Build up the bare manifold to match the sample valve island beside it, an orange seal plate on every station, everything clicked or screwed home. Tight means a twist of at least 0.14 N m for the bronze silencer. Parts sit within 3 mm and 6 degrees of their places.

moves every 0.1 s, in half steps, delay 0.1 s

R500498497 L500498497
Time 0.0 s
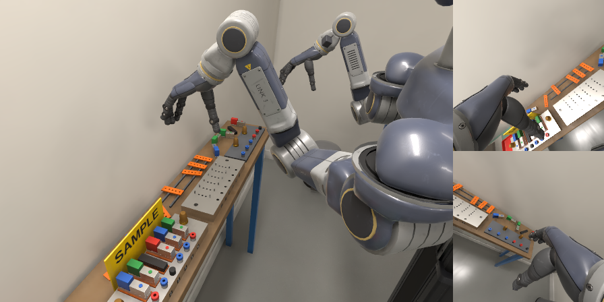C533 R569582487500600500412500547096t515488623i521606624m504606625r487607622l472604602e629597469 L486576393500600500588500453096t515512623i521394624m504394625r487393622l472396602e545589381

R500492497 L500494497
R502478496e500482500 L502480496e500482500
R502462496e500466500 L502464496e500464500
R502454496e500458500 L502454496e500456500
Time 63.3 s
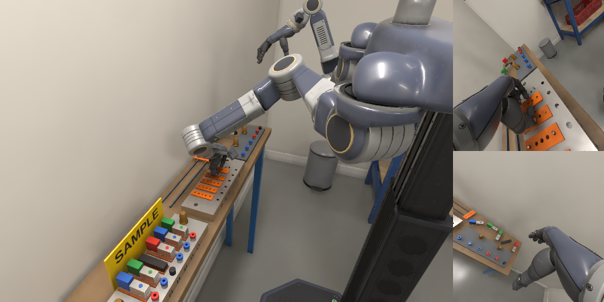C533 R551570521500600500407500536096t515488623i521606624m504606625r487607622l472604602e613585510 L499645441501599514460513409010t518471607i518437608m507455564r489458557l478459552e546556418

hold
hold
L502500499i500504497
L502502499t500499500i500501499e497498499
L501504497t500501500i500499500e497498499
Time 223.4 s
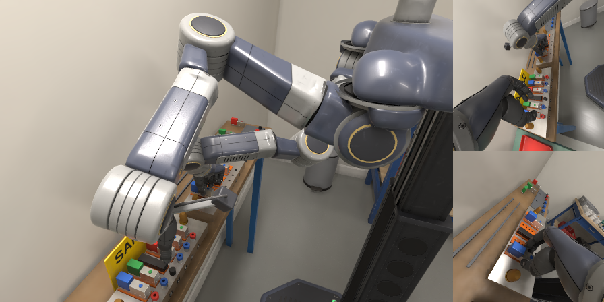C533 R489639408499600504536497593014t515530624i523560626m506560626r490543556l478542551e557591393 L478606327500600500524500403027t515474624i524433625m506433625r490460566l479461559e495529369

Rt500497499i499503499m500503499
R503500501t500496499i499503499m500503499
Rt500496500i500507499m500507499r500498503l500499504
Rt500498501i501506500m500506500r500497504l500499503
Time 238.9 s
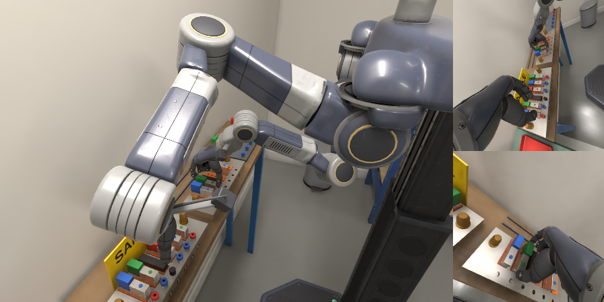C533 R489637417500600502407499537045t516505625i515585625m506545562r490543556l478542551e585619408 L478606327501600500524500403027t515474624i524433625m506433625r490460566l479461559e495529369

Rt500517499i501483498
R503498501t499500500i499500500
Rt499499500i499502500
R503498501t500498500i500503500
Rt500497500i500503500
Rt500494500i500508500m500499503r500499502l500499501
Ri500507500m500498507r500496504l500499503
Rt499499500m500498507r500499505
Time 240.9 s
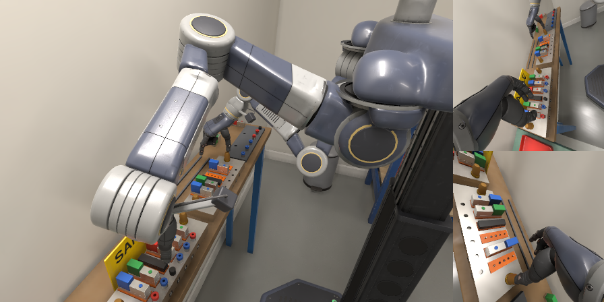C533 R495632459496600508408499460058t515497625i515597625m506544574r490540566l479539560e566619425 L478606327500600500524500403027t515474624i524433625m506433625r490460566l479461559e495529369

R505502605506446503500e421468575
R503498606506446503500
R502498605505446504500
R500500606505448504500
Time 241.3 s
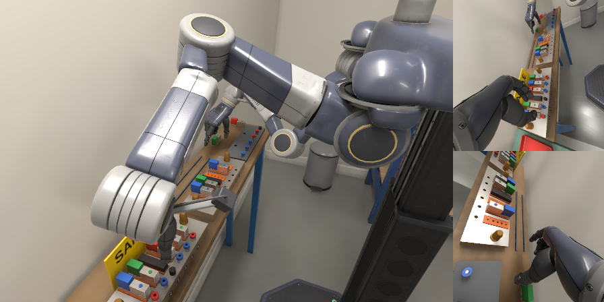C533 R496632482490599509433500426058t515497625i515597625m506544574r490540566l479539560e551611444 L478606327500600500524500403027t515474624i524433625m506433625r490460566l479461559e495529369

R501504603505450504500
R505516585502460503500
R504528560502472503500
R503532530502484503500
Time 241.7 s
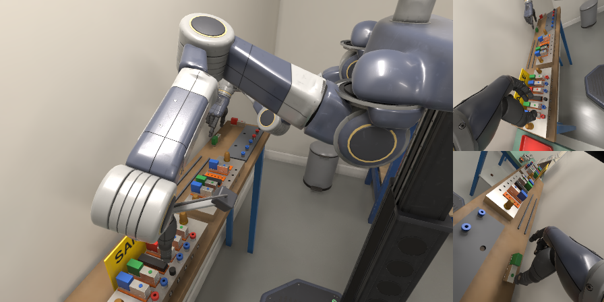C533 R495636503484599506463500407058t515497625i515597625m506544574r490540566l479539560e547603464 L478606328500600500524500403027t515474624i524433625m506433625r490460566l479461559e495529369

R502526508
R503514498
R502504496
hold
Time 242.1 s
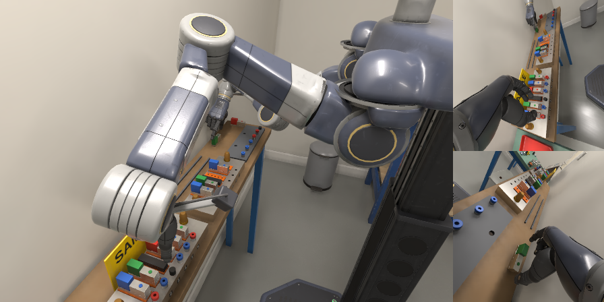C533 R496640504483598506465500406058t515497625i515597625m506544574r490540566l479539560e548604465 L478606328500600500524500403027t515474624i524433625m506433625r490460566l479461559e495529369

R502500499
hold
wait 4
R501498497
hold
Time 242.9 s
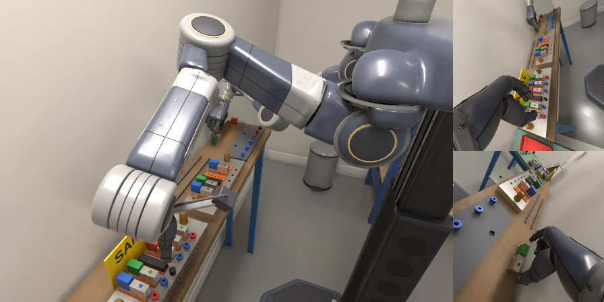C533 R495640504483598506465500406058t515497625i515597625m506544574r490540566l479539560e548604465 L478606328500600500524500403027t515474624i524433625m506433625r490460566l479461559e495529369

hold
hold
R502514499
R502530499
R504530500e502502499
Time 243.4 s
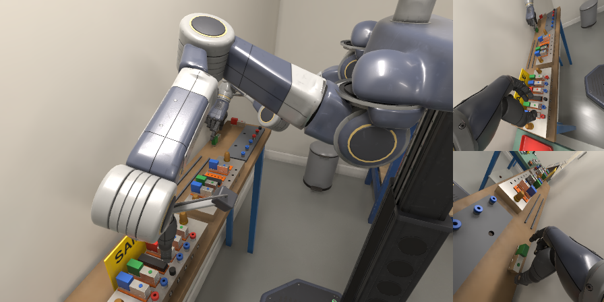C533 R495642504483598506465500406058t515497625i515597625m506544574r490540566l479539560e549605465 L478606328500600500524500403027t515474624i524433625m506433625r490460566l479461559e495529369

R504522500
R503512498
hold
hold
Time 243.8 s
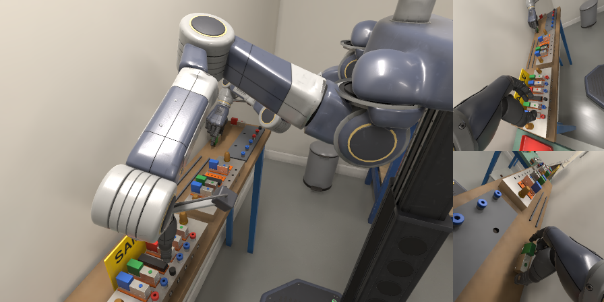C533 R496647504483598506465500406058t515497625i515597625m506544574r490540566l479539560e549605464 L478606328500600500524500403027t515474624i524433625m506433625r490460566l479461559e495529369

Rt500503500i500496500
Rt500504500i500495500
R500500500t500504500
Rt500504500i500496500
R503498501t500504500i500495500
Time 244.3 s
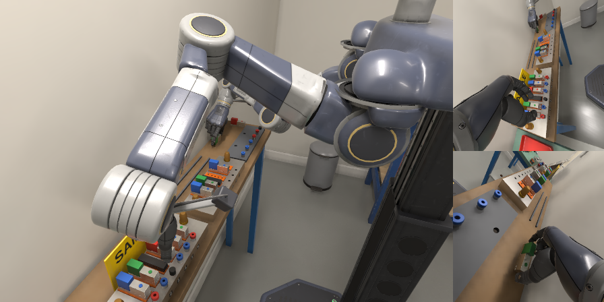C533 R495647504483598506465500406051t515501625i515592625m506544574r490540566l479539560e549605464 L478606328500600500524500403027t515474624i524433625m506433625r490460566l479461559e495529369

hold
Rt500504500i500495500
Ri501500500
Rt501500500i500499500
Rt501512500i501487500m500500498r500500498l500500499
Rt501524498i502474497m500500497r500500497l501500497
Rt502533496i503467495m500500497
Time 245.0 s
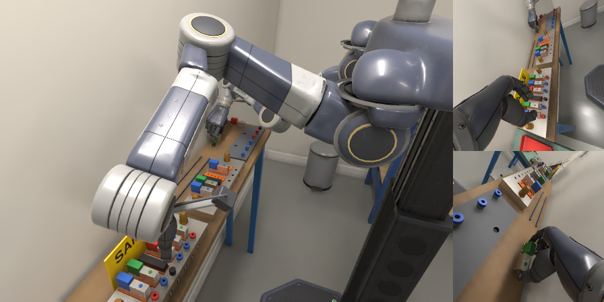C533 R495647504483598506465500406044t515506625i515586626m506544573r490540565l479539559e549605464 L478606328500600500524500403027t515474624i524433625m506433625r490460566l479461559e495529369

Rt501532496m500500497r500500497l501501497
Rt502534495i503467494m500500497r500500497l501500497
Rm500500497l501500498
Rm500500497r500500497l500500498
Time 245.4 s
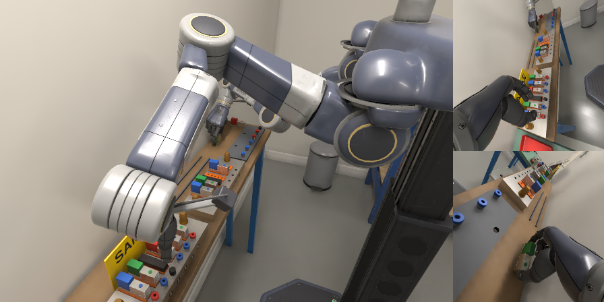C533 R495647504483598506465500406043t515506625i516585626m506544568r490540561l480539555e549605464 L478606328500600500524500403027t515474624i524433625m506433625r490460566l479461559e495529369

hold
Rm500500497r500501497l500500498
hold
R502496499m500500497l500501498
R502480499r499501498
R502458499
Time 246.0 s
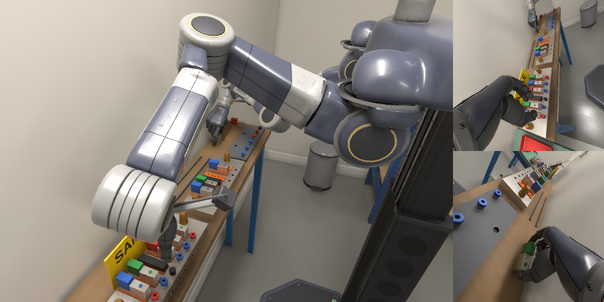C533 R495646504483598506465500406043t515506625i516585626m506544564r490541558l479540552e549604464 L478606328500600500524500403027t515474624i524433625m506433625r490460566l479461559e495529369

R501444497t503534495m500501499r500501499l500501499
R502440496500502500500
R504438495500506500500r500502499l500501499e504498516
R506440474500522500500e533530509
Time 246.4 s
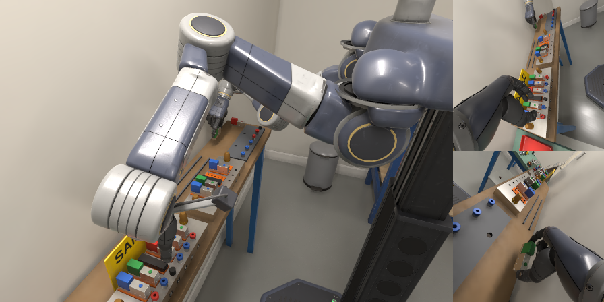C533 R495634504483598506464500407043t515506625i516585626m506545563r490542556l478541551e548603465 L478606328500600500524500403027t515474624i524433625m506433625r490460566l479461559e495529369

R509448447499540498500e535546473
R509464428500550500500e530548439
R509482423498556501500e533546424
R509494428498558501500
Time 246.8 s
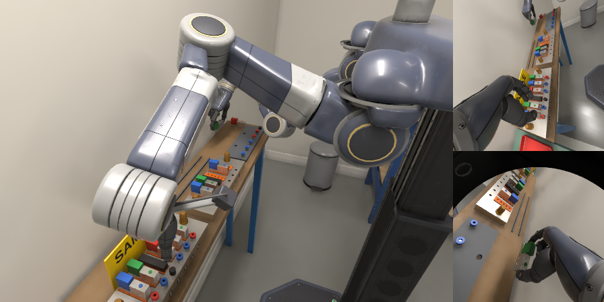C533 R497625492486598512437501422043t515506625i516585626m506545563r490543556l478542550e556614454 L478606328500600500524500403027t515474624i524433625m506433625r490460566l479461559e495529369

R509500431500556500500
R510502432500556500500
R511500434498558501500
R510498432498556501500
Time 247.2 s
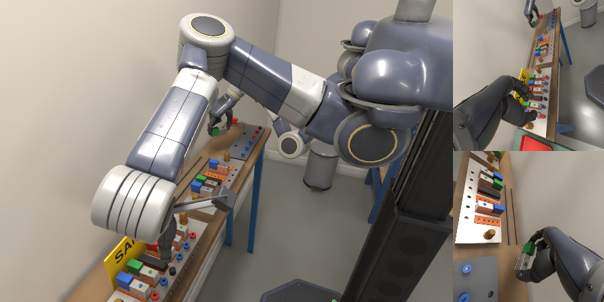C533 R499625477492598516410500456043t515506625i516585626m506545563r490543556l478542550e569622441 L478606327501600500524500403027t515474624i524433625m506433625r490460566l479461559e495529369

R508498429499556498500t504534495i502468494
R508500429499558498500
R508500429500558500500
R509504431501556502500
